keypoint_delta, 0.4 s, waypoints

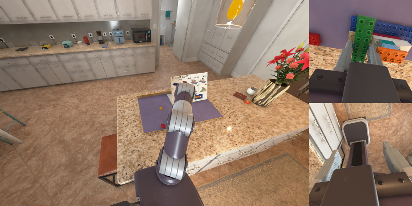R 406 523 -101, 0 100 0, 24 0 -97, 94. L 200 724 581, 0 100 0, 97 0 24, 36. Base. Head 76 45. Camera 1743, 0 71 71, 100 0 0

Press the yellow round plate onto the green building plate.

R500500499500500501500500501 L478455520502501511491500505
